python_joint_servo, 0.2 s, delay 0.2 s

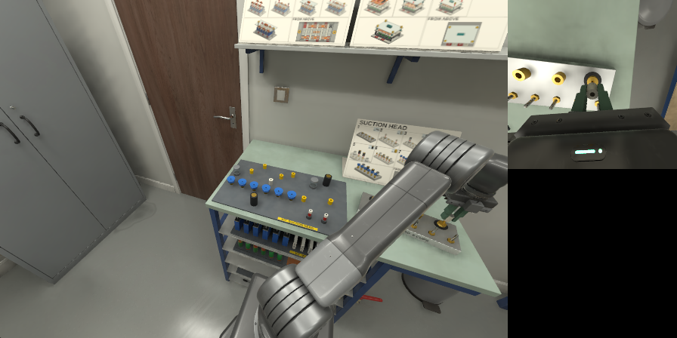R joints 39 62 39 0 79 -38, 568 -490 964, 0 0 -100, -1 -100 0, 19. Torso joints 480. Base. Camera -88 28 1533, 73 28 -63, 36 -93 0
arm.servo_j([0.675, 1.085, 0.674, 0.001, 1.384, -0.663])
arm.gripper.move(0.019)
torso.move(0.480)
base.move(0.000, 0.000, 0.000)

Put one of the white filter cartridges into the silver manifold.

arm.servo_j([0.673, 1.107, 0.697, 0.001, 1.339, -0.662])
arm.gripper.move(0.010)
